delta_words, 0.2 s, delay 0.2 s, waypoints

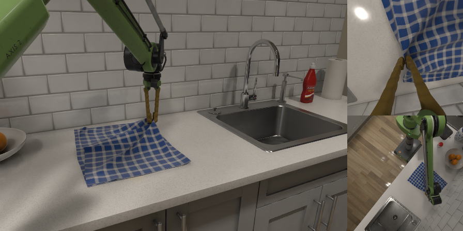R -80 377 1042, 0 100 0, -93 -1 -38, 2. Camera 1352, 0 33 94, 100 -1 0

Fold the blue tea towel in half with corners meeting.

R right 2 away 2 tipaway 0 open 3
